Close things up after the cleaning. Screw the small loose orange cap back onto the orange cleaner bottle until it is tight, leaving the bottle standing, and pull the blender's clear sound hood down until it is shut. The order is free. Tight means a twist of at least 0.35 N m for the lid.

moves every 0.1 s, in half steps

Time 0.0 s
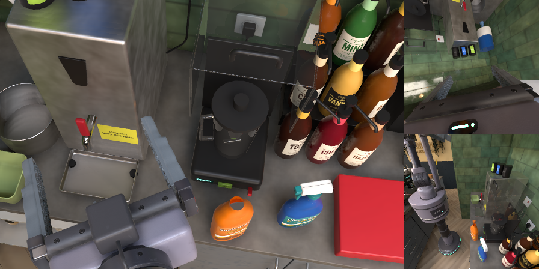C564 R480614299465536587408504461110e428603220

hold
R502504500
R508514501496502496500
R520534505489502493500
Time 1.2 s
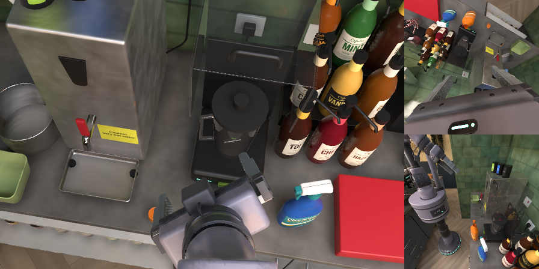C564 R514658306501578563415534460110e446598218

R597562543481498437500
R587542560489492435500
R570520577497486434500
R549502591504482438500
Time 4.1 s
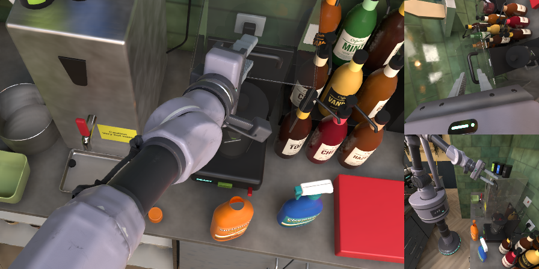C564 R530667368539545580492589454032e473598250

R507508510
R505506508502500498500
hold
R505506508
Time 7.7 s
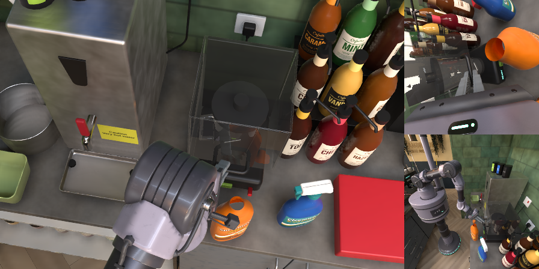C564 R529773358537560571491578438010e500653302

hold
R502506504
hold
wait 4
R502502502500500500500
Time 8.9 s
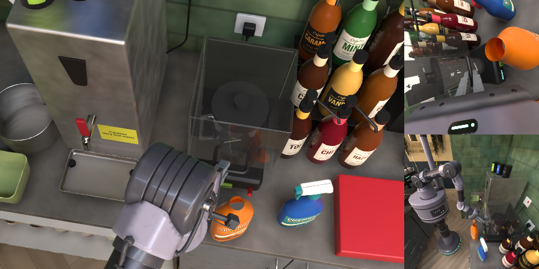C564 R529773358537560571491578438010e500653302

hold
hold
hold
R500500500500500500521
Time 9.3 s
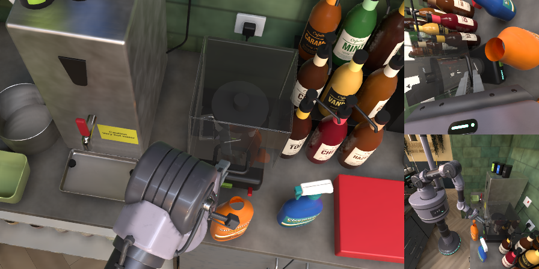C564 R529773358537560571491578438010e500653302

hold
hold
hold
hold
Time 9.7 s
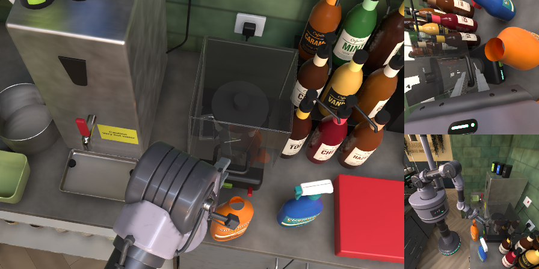C564 R529773357536560571491578438030e500653302

hold
hold
R502496502
R502494500502502502500
R500490496
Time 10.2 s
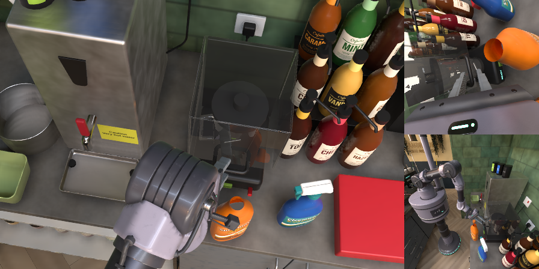C564 R529773357536561571490578438031e500652302

R495488490500500500500
R486484477498496498500
R478480470498494494500
R469482466497488486500
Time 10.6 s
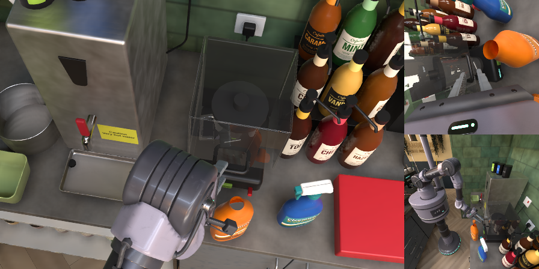C564 R526769353536560571493578437031e500648300

R464488467494480478529
R458500473492472471500
R452514477489466465500
R446524480489462463500
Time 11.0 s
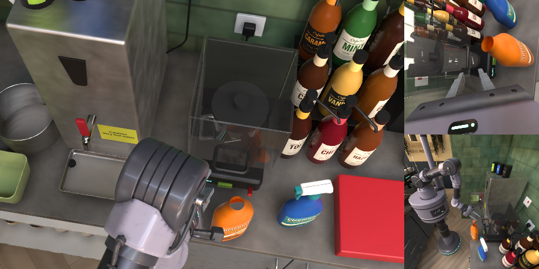C564 R517769346534558574522572434050e497650303

R445532482489462463500
R443538484487464463500
R439544484487464463500
R439550486489462463500
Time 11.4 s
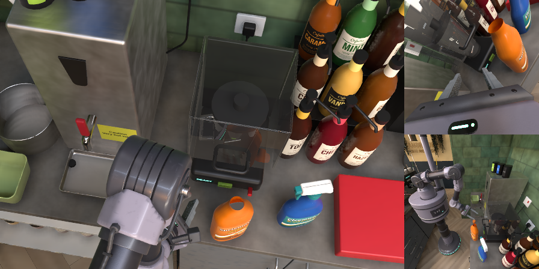C564 R504777343529556578559554440060e491662309

R441552488489462463500
R445556488489464465500
R449558490489464465500
R453560489487464463500
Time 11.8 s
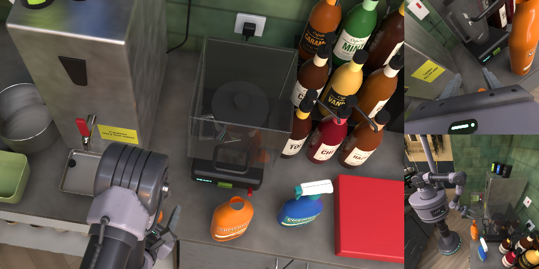C564 R492789340522555581586529457060e484677313

R461560491487466465500
R470556494490470471500
R480548495492476476500
R488536497493484486500
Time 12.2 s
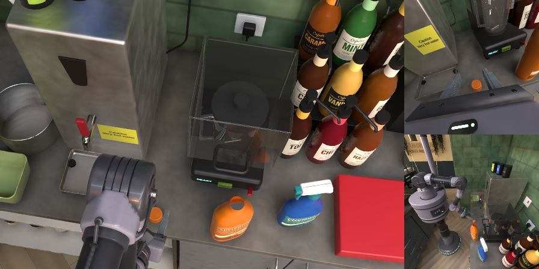C564 R485801339517556581597504477060e479689314

R494524498495490492500
hold
hold
hold
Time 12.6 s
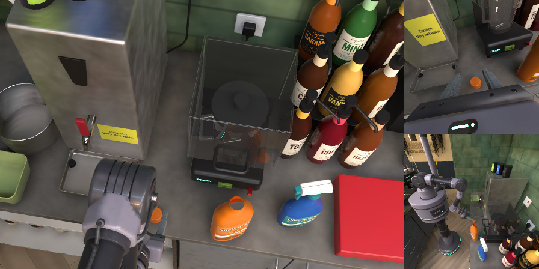C564 R484804339515557581598500481060e480692314

hold
hold
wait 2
R500512502
R502526506
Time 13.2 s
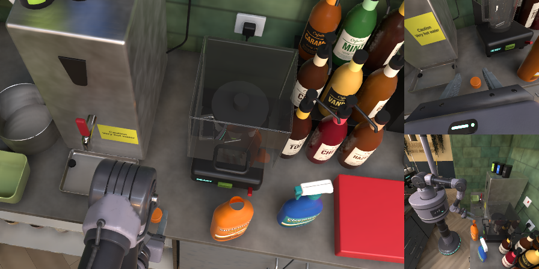C564 R485806339515557580598500481060e480692313

R505544512
R507558518
R505560518
R505552514
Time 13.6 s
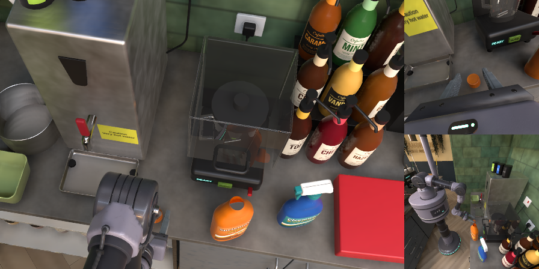C564 R486819343515557581598500481060e480702311

R503540510
R503528508
R500518506
R500510502
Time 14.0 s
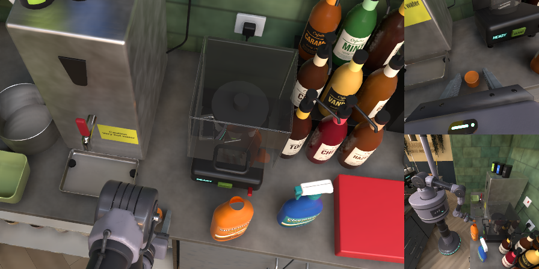C564 R486824345515557581598500481060e480708310

R500504500
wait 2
R500500500500500500460
R500500500500500500460
R500500500500500500460
hold
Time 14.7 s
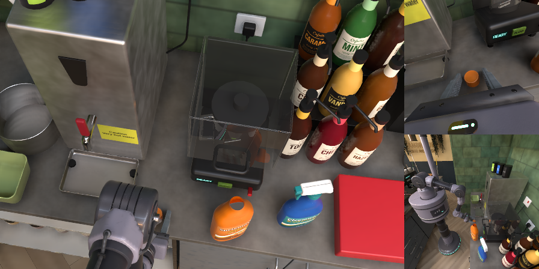C564 R486825345515557580598500481048e480708310

R500500500500500500460
R500500500500500500490
R500500500500500500490
R500500500500500500490
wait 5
R500492500
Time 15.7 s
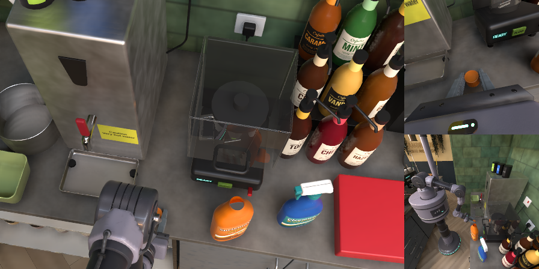C564 R486824345515557580598500481039e480708310

R500480500
R500462500
R502442500
R506420500
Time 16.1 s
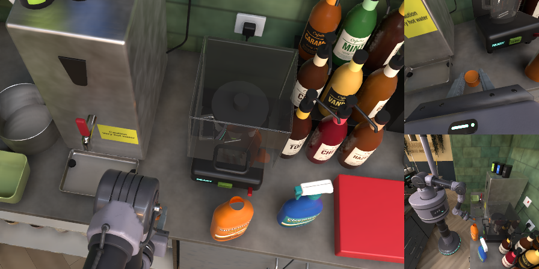C564 R486814344515558580598500481039e480700312

R508404501502498500500
R512398499502494500500
R518394497502492500500
R526396494502488500500
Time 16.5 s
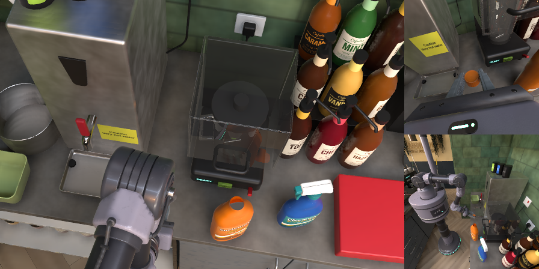C564 R490791343512558581599500486039e487679312

R534400494502484500500
R545406491500480500500
R555412486500478502500
R567420481502478502500
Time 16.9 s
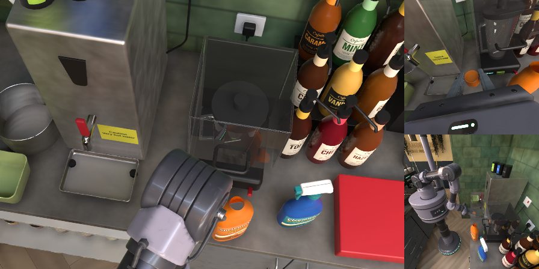C564 R498773341502558582600500497039e505656300

R575430479502476502500
R585444478500476500500
R590456475498476500500
R595470477500474500500
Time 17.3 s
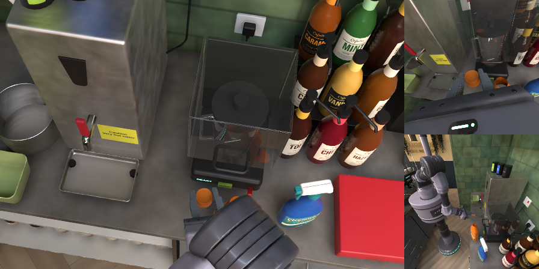C564 R518759336486557581599500517039e522642279

R593484479500472500500
R579496486498472500500
R562504494498476498500
R538508501498484498500
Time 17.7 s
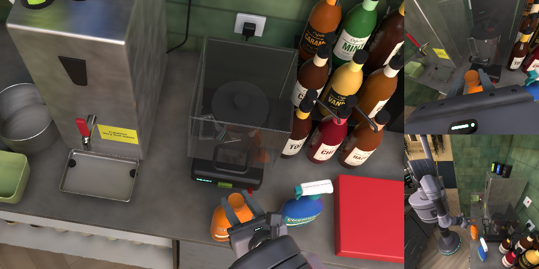C564 R532759333472557577594500535039e531644268

R516508505500490500500
R506504502500496500500
R502500500
hold
